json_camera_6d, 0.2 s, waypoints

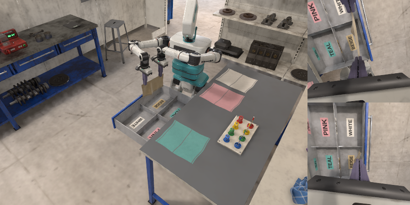R -73 -162 1785, -1 72 69, -67 -52 53, 2. L 58 -242 1871, -1 71 70, -67 -52 53, 2. Base. Camera 2052, -2 -74 -67
{"right": {"position": [-0.073, -0.162, 1.785], "rotation": [-0.743, 0.459, -0.487, -0.669, -0.520, 0.531], "gripper": 0.002}, "left": {"position": [0.058, -0.242, 1.871], "rotation": [-0.743, 0.462, -0.484, -0.669, -0.525, 0.526], "gripper": 0.002}, "base": [0.000, 0.000, 0.000]}

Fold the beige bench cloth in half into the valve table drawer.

{"right": {"position": [-0.067, -0.159, 1.798], "rotation": [-0.694, 0.493, -0.525, -0.720, -0.493, 0.488], "gripper": 0.000}, "left": {"position": [0.055, -0.247, 1.891], "rotation": [-0.694, 0.502, -0.516, -0.720, -0.496, 0.485], "gripper": 0.000}, "base": [0.000, 0.000, 0.000]}
